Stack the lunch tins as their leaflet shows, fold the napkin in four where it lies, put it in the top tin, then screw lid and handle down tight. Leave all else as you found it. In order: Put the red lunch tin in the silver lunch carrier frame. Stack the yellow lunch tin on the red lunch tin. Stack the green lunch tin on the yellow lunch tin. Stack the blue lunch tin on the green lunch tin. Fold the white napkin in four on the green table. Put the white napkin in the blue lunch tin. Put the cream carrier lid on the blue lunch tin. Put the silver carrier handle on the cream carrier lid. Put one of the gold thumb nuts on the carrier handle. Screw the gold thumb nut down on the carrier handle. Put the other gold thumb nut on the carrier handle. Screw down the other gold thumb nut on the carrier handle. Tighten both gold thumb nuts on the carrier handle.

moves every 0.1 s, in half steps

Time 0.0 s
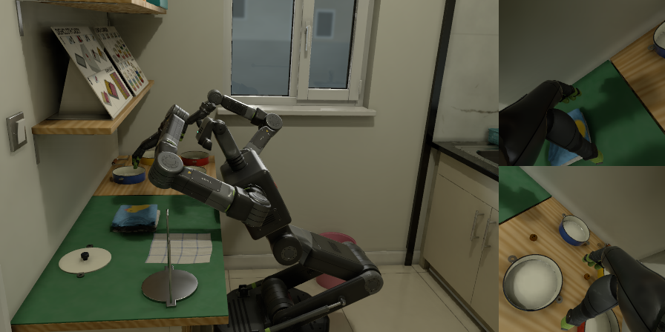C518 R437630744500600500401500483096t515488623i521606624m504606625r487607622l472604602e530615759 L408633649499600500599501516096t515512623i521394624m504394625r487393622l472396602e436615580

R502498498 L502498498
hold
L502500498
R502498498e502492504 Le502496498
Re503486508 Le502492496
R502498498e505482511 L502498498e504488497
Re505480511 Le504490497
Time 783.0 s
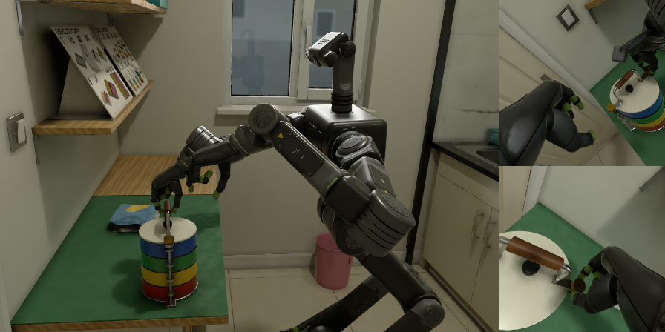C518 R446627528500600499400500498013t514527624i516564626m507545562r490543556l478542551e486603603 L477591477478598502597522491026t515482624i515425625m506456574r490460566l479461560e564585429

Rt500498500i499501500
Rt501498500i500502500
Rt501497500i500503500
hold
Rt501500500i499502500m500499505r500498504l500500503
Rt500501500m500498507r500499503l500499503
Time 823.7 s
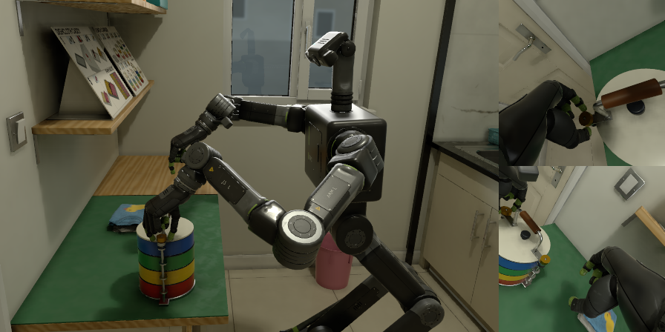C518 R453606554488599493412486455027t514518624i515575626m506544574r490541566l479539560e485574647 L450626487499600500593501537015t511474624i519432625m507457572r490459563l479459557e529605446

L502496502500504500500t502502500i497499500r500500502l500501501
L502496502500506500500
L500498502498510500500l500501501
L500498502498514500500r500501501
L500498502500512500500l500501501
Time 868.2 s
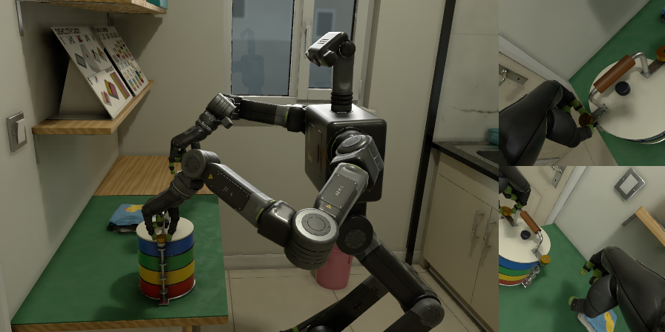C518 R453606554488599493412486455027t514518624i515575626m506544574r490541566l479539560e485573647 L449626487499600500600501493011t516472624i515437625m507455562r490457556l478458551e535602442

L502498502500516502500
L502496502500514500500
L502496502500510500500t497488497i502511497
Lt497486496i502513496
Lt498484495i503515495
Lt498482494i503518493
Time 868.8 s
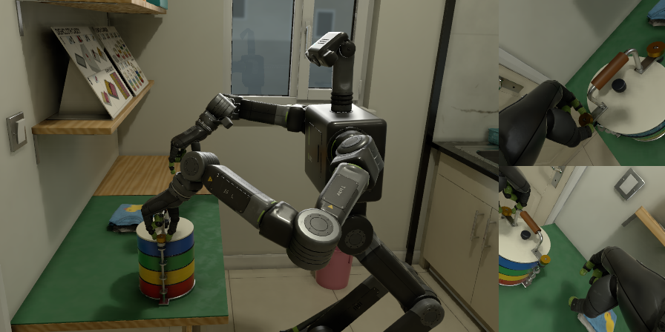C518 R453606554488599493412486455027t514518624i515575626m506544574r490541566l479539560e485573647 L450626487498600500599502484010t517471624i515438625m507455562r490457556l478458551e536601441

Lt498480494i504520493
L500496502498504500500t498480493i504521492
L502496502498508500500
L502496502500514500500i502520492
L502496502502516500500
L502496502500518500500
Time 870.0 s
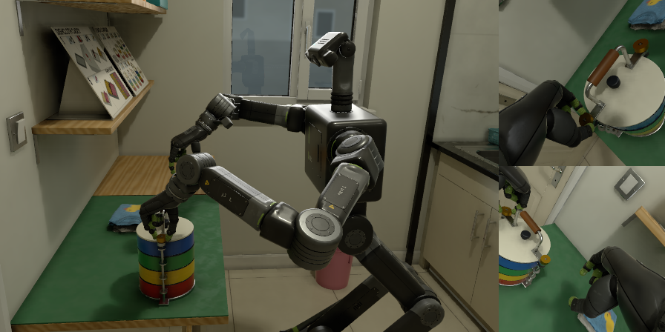C518 R453606554487599493412486455027t514518624i515575626m506544574r490541566l479539560e485573647 L450626487499600500595501468009t519471624i515438625m507455562r490457556l478458551e537601441

hold
R500500496t501504500i500497500 Lt495485495i503516494
R497502488500498498500i501496499 Lt498495499i501506499
R495506475502498496500t501513498i501487498m500500498r500500498l500501498 L502498502500496500500t500501500i500499500
R490510467503496494500t500503500i500497500m499500500r500499500l500501500 L502498502500492500500t500501500i500499500
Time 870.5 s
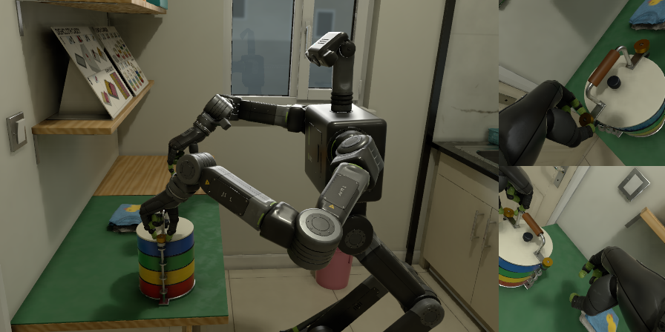C518 R452607550489599494412488454014t515527624i516567624m506544573r490541565l479539559e484573644 L449626487499600501595501470012t519472624i515436625m507455562r490457556l478458551e537601441

R489512458503494494500t501510498i501490499m500500499r500500498l500500499 L504498502500484500500t500501500i500498500
R487514454503494494500t499495501i499505501m500500501r500500501l500500501 L504498502500476500500t500502500i500498500
R488514452503496494500 L504498502500470500500t500504500i500496500e494496501
R488518452505496495500t499493501m500500501 L502498502498468500500t499503500m500500501
R488522452505496495500 L502496502498466500500t498502500i500497500m500501505r500501502l500500503
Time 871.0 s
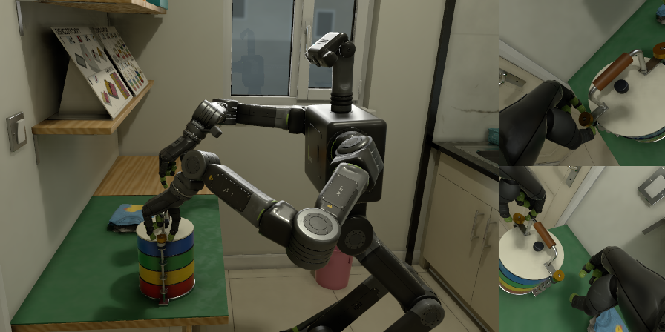C518 R449611538496600498414495450020t515523624i515571625m506544574r490540566l479539559e481575631 L450626487499600500600501493018t518476624i515432625m507455563r490457556l478458551e536601441

R490524452503496494500 L502496502500466500500t497500500m500501506r500502506l501502505
R491528459503496494500 L502498502500464500500m500500506r500501504l501503506
R494530469502498496500e498508464 L502498502500466500500t498500500m500500503r501503504l500501503
R498526486 L504496502500468500500m500500502r501502503l500500502
R500518498500500500500 L504496502498472500500m499500502r500501503l500500502
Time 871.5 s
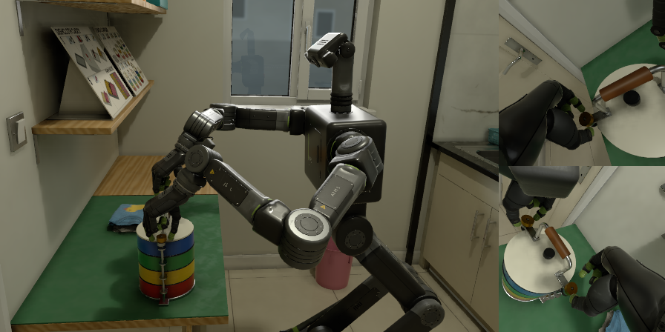C518 R447619530500600500414500448020t515522624i515571625m506543574r490540566l479539559e480577621 L450626487499600500597501523018t515476624i515430626m507456570r491461563l478460557e532602443

L504498502498480498500r500499503l501501503
L502498502500488498500m500500502r500500502l500500501
R502498502 L502498502500494500500m500500502r500499502l500500501
Lm500500502
Lm500500502
hold
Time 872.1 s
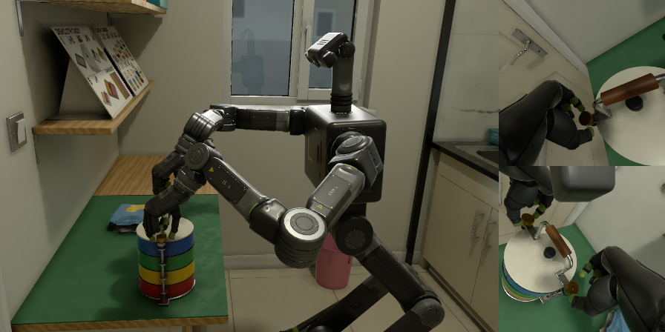C518 R447620530500600500415500448020t515522624i515571625m506543574r490540566l479539559e480578621 L450626487499600500595501531018t515476624i515430626m506456574r490460566l479461560e530603445

hold
R502500502
R504502502 L500498502
R503508504
R503510504 L500498502
R501514506
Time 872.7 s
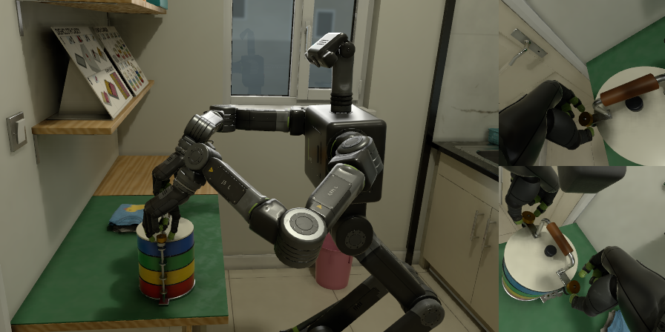C518 R447621530500600500415500448020t515522624i515571625m506543574r490540566l479539559e480579622 L450626487499600500595501531018t515476624i515430626m506456574r490460566l479461560e530603445

R502516504498498500500
R500518504
R500516502
R500510502500500500500
R502506502
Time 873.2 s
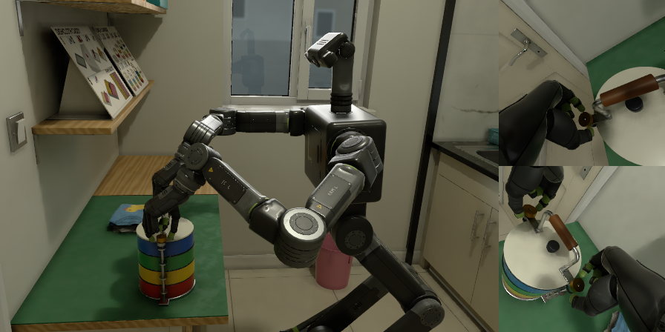C518 R447626531500600499415500447020t515522624i515571625m506543574r490540566l479539559e480582622 L450626487499600500595501531018t515476624i515430626m506456574r490460566l479461560e530603445

hold
hold
hold
R502498500t501506500i500495500
R504498500
Rt500506500i500495500
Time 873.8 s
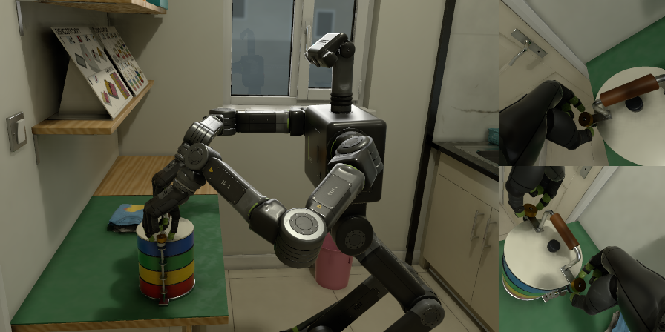C518 R447627530500600500415500447015t515526624i515568626m506543574r490540566l479539559e480582622 L450626487499600500595501531018t515476624i515430626m506456574r490460566l479461560e530603445

Rt500505500i500494500
Rt500504500
Rt500500499i500498500
Rt500504498i501494498m500500499r500500499l500500499
Rt501509498i502490497m500500497r500500497l500500497
Rt501510498i502489497l501500497
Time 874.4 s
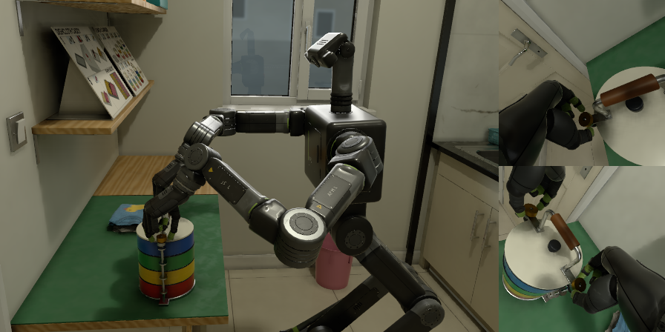C518 R447627530500600500415500447010t515530624i516565626m506544572r490540564l479539558e480582622 L450626487499600500595501531018t515476624i515430626m506456574r490460566l479461560e530603445

R502496502i501490497m500500497r500500497
Rm500500497r500500497l501501498
Rm500500497r500500497l500500498
Rm500500497r500500497l500500498
Rm500500497r500500497l500500498
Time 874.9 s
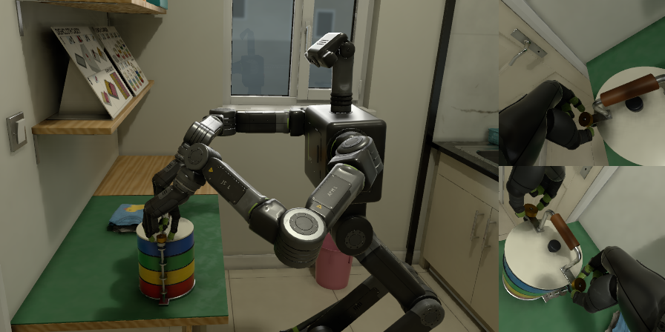C518 R447627530500600500415500447009t515530624i515564625m506544568r490540560l479540554e480582622 L450626487499600500595501531018t515476624i515430626m506456574r490460566l479461560e530603445

hold
Rm500500497r500501497l500501498 Lt500495500i500505500
hold
Lt500495500i500506500
Rm500501498r499501499l500501499 Lt500501500i500506500
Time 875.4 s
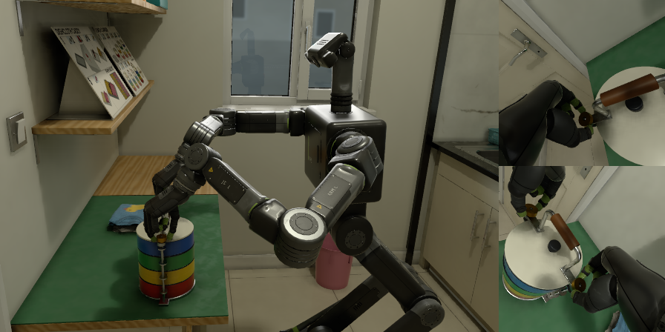C518 R447627530500600500415500447009t515530624i515564625m507544564r490541557l479541552e480582622 L450626487499600500595501531013t515473625i515434626m506456574r490460566l479461560e530603445

Lt500497499i500504499
Lt500490497i501509497m500500498r500500498l500500498
Rr500502499 Lt501483495i502514495m500500497r500500497
Lt501489498i502508498m500500497r500500497l501500497
Lt501492498i501507498m500500497r500500497
Lm500500497r500500497l501499498
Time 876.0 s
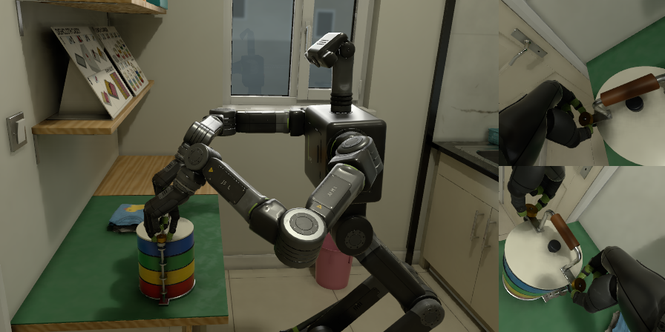C518 R447627530500600500415500447010t515530624i515564625m507545563r490543556l478542551e480582622 L450626487499600500595501531011t515472624i515436625m506456570r490460562l479460556e530603445

Lm500500497r500500497l500500498
Lm500500497r500500497l500500498
hold
Lm500500497r500499498l500499498
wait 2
Lm500499498r499499498l500499499
hold
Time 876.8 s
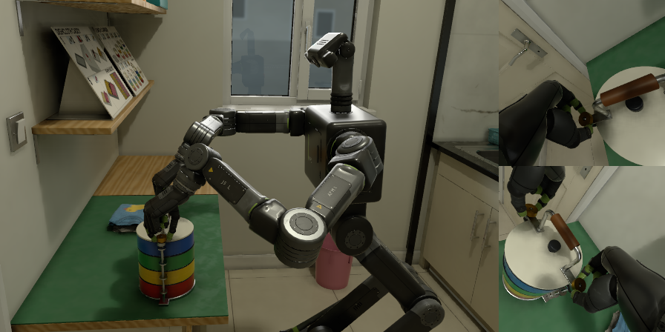C518 R447627530500600500415500447010t515530624i515564625m507545563r490543556l478542551e480582622 L450626487499600500595501531012t515472624i515436625m507455564r490458557l478459552e530603445

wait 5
Lt501491497i502509497m500500501r500500501l500500501
Lt500504500i500496500m500500502r500501502l500500502
Lt500505500i500495500m500500503r500501503l500501502
Lm500500503l501501502
Lr500500502
Lm500500502l501500502
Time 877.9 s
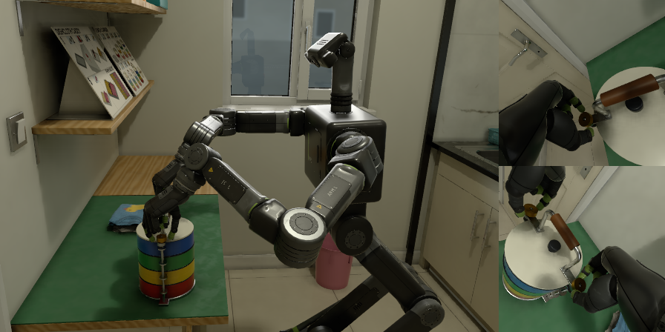C518 R447627530500600500415500447010t515530624i515564625m507545563r490543556l478542551e480582622 L450626487499600500595501531019t515477624i515431625m507455567r490459560l478459555e530603445

Lt500499500i500502500r500500501
Lt501492499i501508499r500500501
Lt501483497i502516497m500500501r500500501
Lt501479495i502520495l500500501
Lt497481495i503519494m500500501r500500501
Li504519494
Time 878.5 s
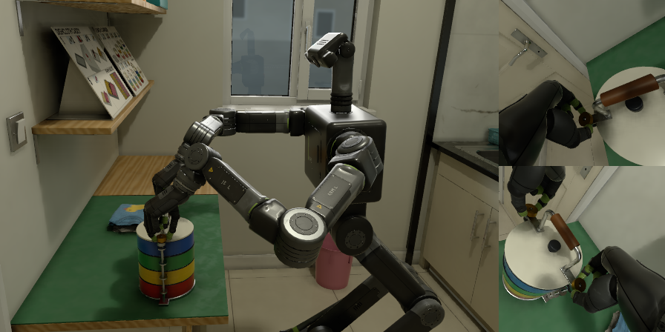C518 R447626530500600500415500447010t515530624i515564625m507545563r490543556l478542551e480582622 L450626487499600500595501531011t515472624i515436625m507455569r490459562l479459557e530603445

Lt497481494i504520493m500500501
Lt498480495i503520493
Lt500480495
Lt501479495i503520493
Lt502478495
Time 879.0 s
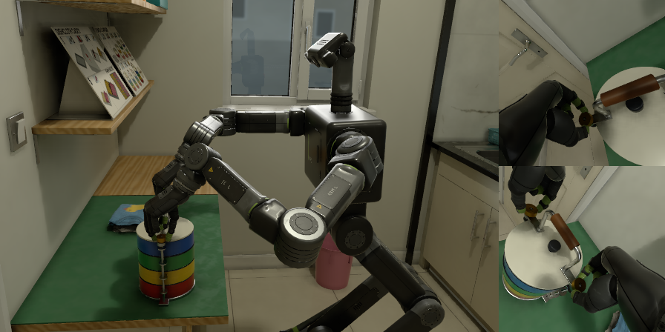C518 R447626530500600500415500447010t515530624i515564625m507545563r490543556l478542551e480582622 L450626487499600500595501531007t509469624i521438626m507455570r490459563l478459557e530603445

Li500520493
L500498502500500500500t503478495i497520493
Lt492498500i503502500
Lt491500499i504499500r500500501
Lt493501499i503495500
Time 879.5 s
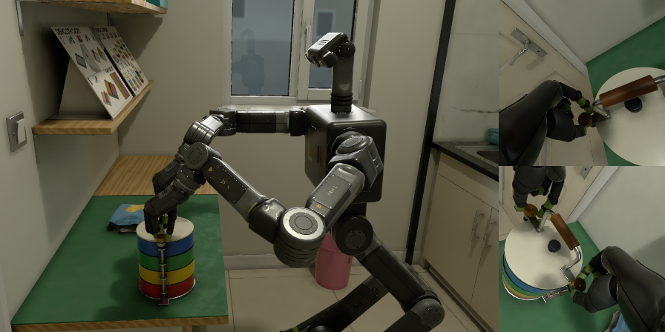C518 R447626530500600499415500447010t515530624i515565625m507545563r490543556l478542551e480582622 L450626487500600500595501531004t503468625i529443625m507455570r490459563l478459557e530603445

Lt500504499i500494500
Lt507507500i492492500m500500501
Lt514508500i487492500
Lt514506500i487495500
Lt509498499i492503499
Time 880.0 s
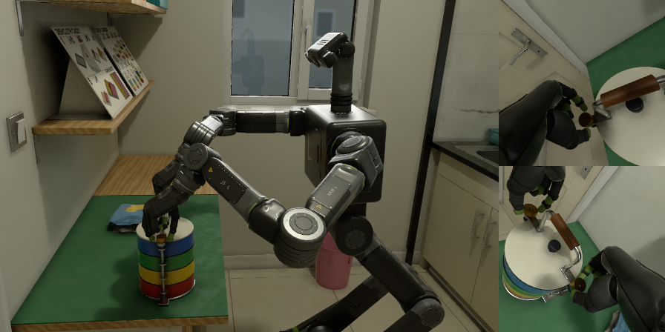C518 R447627530500600500415500447010t515530624i515564625m507545563r490543556l478542551e480582622 L449626487499600500595501531018t512476624i519431625m507455570r490459563l478459557e530603445

Lt504488498i497513498
Lt502480495i501520495
Lt498480495i503519495
Li504519494
Lt498480494
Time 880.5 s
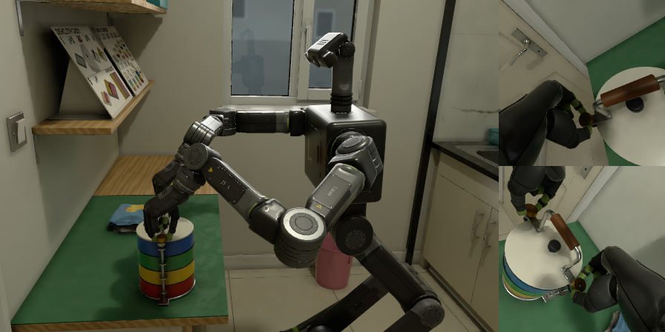C518 R447627530500600500415500447010t515530624i515564625m507545563r490543556l478542551e480582622 L449626486499600500595501531010t512471624i516437625m507455570r490459563l478459557e530603445

Li503519493
Lt501480495i503519493
Lt501479495
Lt501478495i502520493
Lt502478495
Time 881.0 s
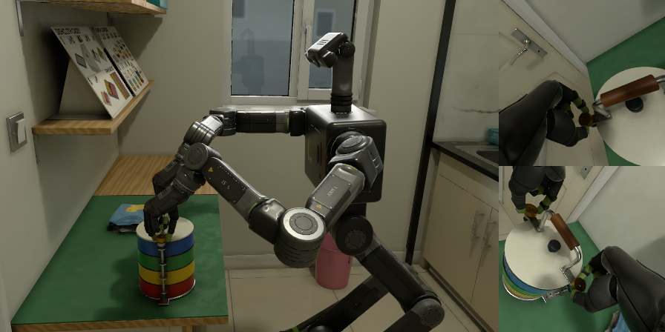C518 R447626530500600500415500447010t515530624i515564625m507545563r490543556l478542551e480582622 L450626487499600500595501531007t508469624i523439625m507455570r490459563l478459557e530603445

Lt503478495i499519493
Lt494497500i504502500
Lt492499499i505500500
Lt492500499i504498500
Lt497502499i501496500
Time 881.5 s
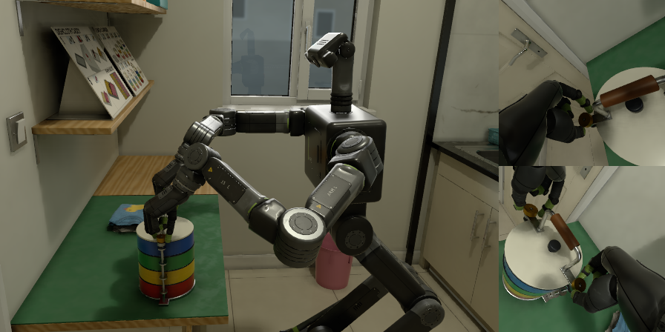C518 R447627530500600500415500447010t515530624i515564625m507545563r490543556l478542551e480582622 L449626487499600500595501531005t499468624i531441625m507455570r490459563l478459557e530603445

Lt504506500i495493500
Lt512508500i489492500
Lt515507500i486494500
Lt511502500i489499500
Lt506492498i495508498
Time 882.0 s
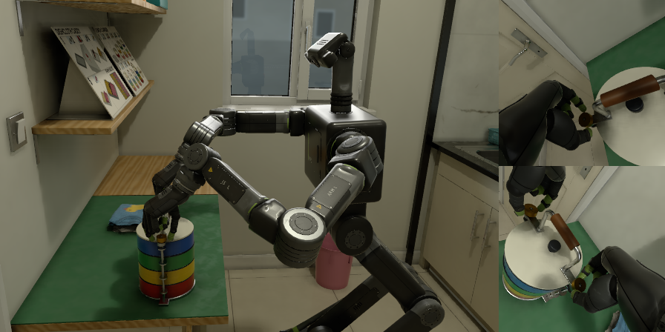C518 R447627530500600500415500447010t515530624i515564625m507545563r490543556l478542551e480582622 L449626487499600500595501531018t513476624i517432625m507455570r490459563l478459557e530603445

Lt503482496i501518496
Lt502479495i503520495
Lt498481495i503519494
hold
Lt498481494
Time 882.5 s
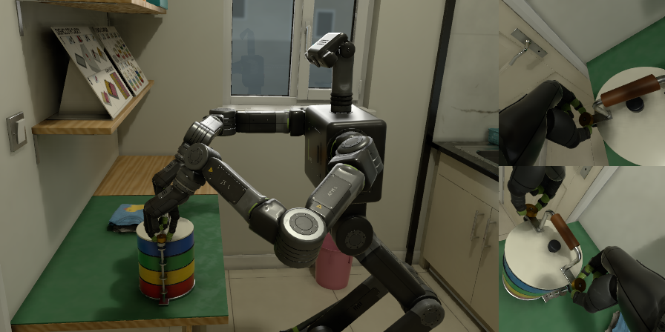C518 R447627530500600500415500447010t515530624i515564625m507545563r490543556l478542551e480582622 L449626486499600500595501531010t512471624i516437625m507455570r490459563l478459557e530603445

Li503518493
Lt501481495
Lt501481495i504518494
hold
Lt502480494i503519493
hold
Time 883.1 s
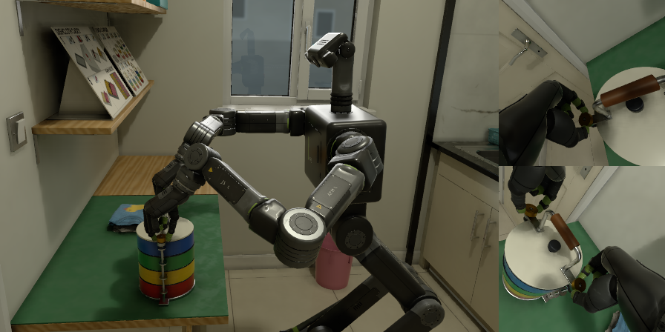C518 R447626530500600500415500447010t515530624i515564625m507545563r490543556l478542551e480582622 L449626487499600500595501531008t508470624i520438625m507455570r490459563l479459557e530603445

Lt505486497i500512496
Lt501497500i500502499
Lt499505500i502494500
Lt499505500i501494500
Lt501505500i498495500
Lt504503500i495497500
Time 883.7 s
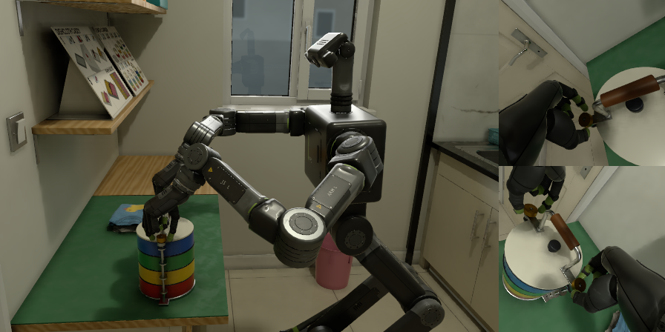C518 R447627530500600500415500447010t515530624i515564625m507545563r490543556l478542551e480582622 L449626487499600500595501531016t508475624i522432625m507455570r490459563l478459557e530603445

Lt507502500i494499500
Lt499500500i501500500
Lt500500501i499500500m500501502r500500501
Lt502500500i497499500m499501504r500500502l500501502
Lt504500500i497499500l500502503
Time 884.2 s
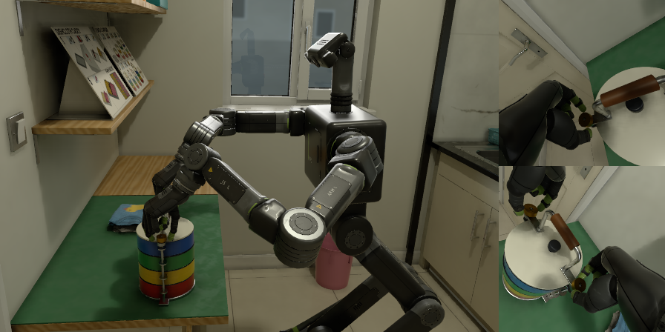C518 R447627530500600500415500447010t515530624i515564625m507545563r490543556l478542551e480582622 L449626487499600500595501531018t511476625i518431625m507456572r490459564l479459557e530603445

Lt503494500i498502500r500501502
L504496502t501495500i499504500
L504494502t500495500
Lt500501500i500505500
Li500505500
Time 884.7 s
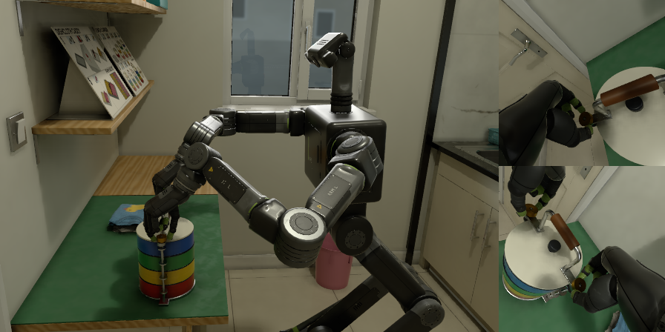C518 R447627530500600500415500447010t515530624i515564625m507545563r490543556l478542551e480582622 L450626487499600500595501531013t515474625i515434626m506456574r490460566l478461560e530603445

Lt500496499i500503499
Lt501483496i502514496m500500498r500499498l501499498
Lt502479494i503517494m500500497r500500497
Lt502483495i503515495r500500497l501499497
Lt502482495i503517495m500500497r500500497
Lt502479494i503520493m500500497r500500497l500500498
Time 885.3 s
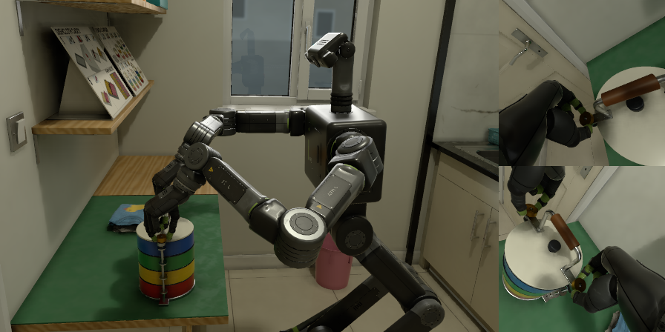C518 R447626530500600500415500447010t515530624i515564625m507545563r490543556l478542551e480582622 L450626486499600500595501531010t515471624i516436625m506456570r490460562l479460557e530603445

Lt503476492i504523491m500500497r500500497l500500498
Lt503472490i504526489m500500497r500500497l500500498
Lt504469488i505529487m500500497r500499497l500499498
Lt506467485i499531484m500500497r500499497l500499498
Lt509466485m500500497l500499498
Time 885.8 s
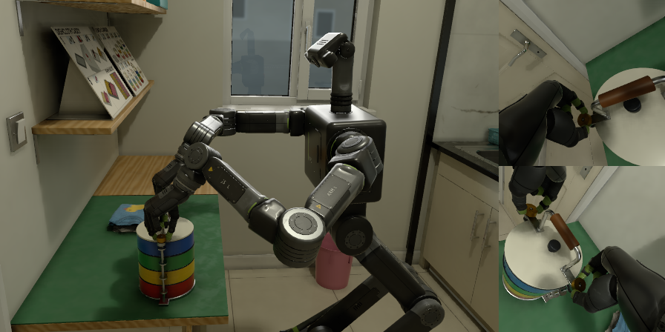C518 R447626530500600499415500447010t515530624i515564625m507545563r490543556l478542551e480582622 L449626488499600500595501531007t509469624i519439625m506456566r490459558l478459553e530603445

Lt513466485i502530485m500500497r500499498l500499498
Lt515466485i503529486m500499498l500499498
hold
Lt515466484r500499499
hold
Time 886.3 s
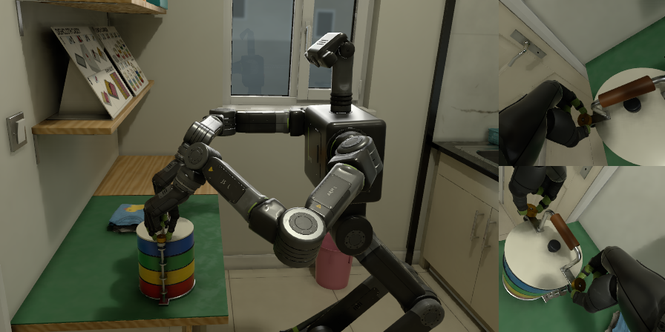C518 R447627530500600500415500447010t515530624i515564625m507545563r490543556l478542551e480582622 L449626487499600500595501530008t511470624i517438625m506455563r490458556l478458551e530603445

hold
hold
L502498498498502500500
L502498498498506500500
L502498498500508500500
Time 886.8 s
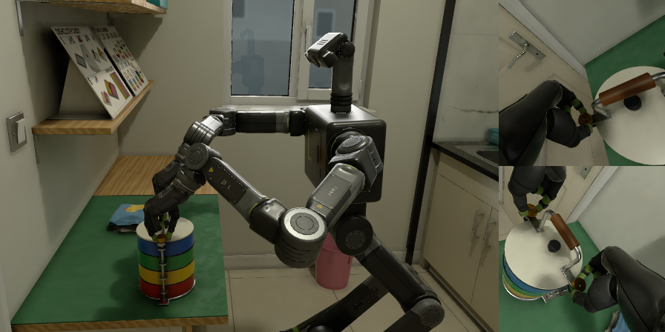C518 R447626530500600500415500447010t515530624i515564625m507545563r490543556l478542551e480582622 L450626487499600499596501527009t515470624i517438625m506455563r490458556l478458551e530603445

L502498498500510500500
L502498500500510500500
L502498500500510500500
L502498500500512500500
L502498502500512500500
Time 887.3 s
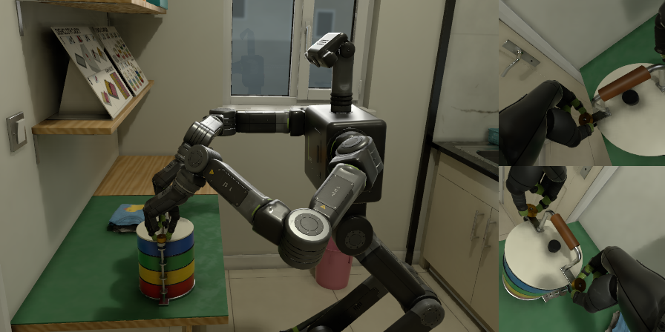C518 R447626530500600500415500447010t515530624i515564625m507545563r490543556l478542551e480582622 L450626487499600500599501517009t518470624i517438625m506455563r490458556l478458551e532602443

hold
hold
L504498502500504500500
L504498502498508500500
L504498502500510500500
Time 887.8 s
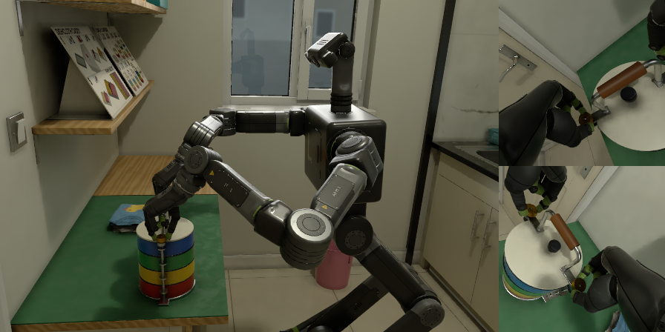C518 R447627530500600500415500447010t515530624i515564625m507545563r490543556l478542551e480582622 L450626487499600499599501511008t519469624i516437625m506455563r490458556l478458551e533602443

L504498502500510500500t505467485r499499500
L504498502500510500500
L502498504500512500500
L502498504500512500500
L502498502500512500500
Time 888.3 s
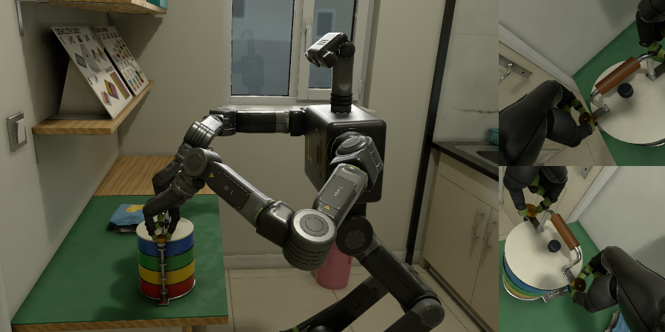C518 R447626530500600500415500447010t515530624i515564625m507545563r490543556l478542551e480582622 L450626487499600500600501501008t520469624i516437625m506455563r490457556l478458551e534602442

Lt502467485
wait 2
Lt500483494i502517494
Lt501500500i500501500
Lt500501500i500499500
Lt501501500i501499500
